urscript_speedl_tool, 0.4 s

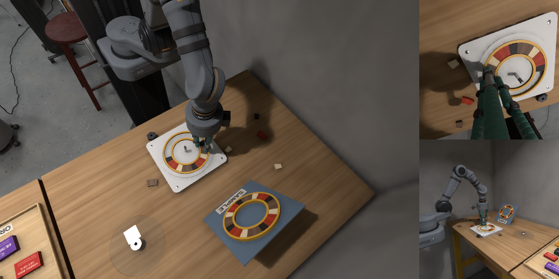R -7 643 315, -1 100 -1, -52 -1 -85, 26. Base. Camera 681, 2 89 46, 100 -2 0

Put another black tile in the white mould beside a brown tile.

speedl(in_tool([0.000, 0.000, 0.000, 0.00, 0.00, 0.00]), a=5)
rq_move(172)
set_base([0.000, 0.000, 0.000])
